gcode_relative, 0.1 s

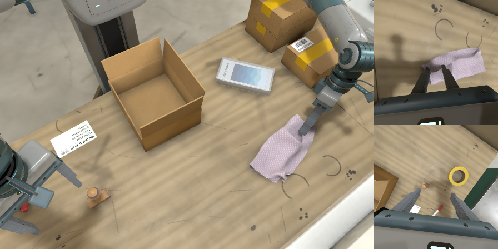R 621 -399 241, 0 1 -100, 35 -94 -1, 100. L 744 287 23, 8 -30 -95, 23 -92 31, 40. Camera 885 -258 809, -40 27 -88, 57 82 -1

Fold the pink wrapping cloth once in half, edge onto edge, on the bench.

T1 G91 G1 X0.0 Y-0.1 Z0.0
T2 G91 G1 X-0.3 Y1.2 Z-0.1 A0.9 B0.5 C0.0 S43.8
